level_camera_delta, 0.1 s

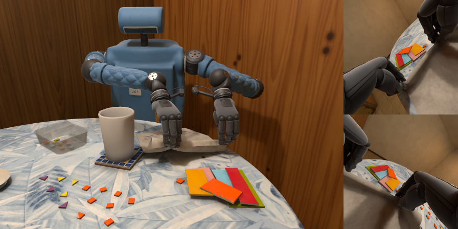R 8 312 641, 9 95 -28, 28 -30 -91, 0, tips 16 36 124, 24 51 125, 6 52 126, -13 48 121. L 165 330 698, 2 99 -15, -10 15 98, 0, tips 16 -36 124, 24 -53 125, 6 -51 126, -13 -48 121. Camera 1140, 0 33 94, 100 0 0

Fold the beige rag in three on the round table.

R500515495494498498500t506538481i498477489m500486493r500500500 L501509497497498500500t505462481i498521489m500514492r500500500
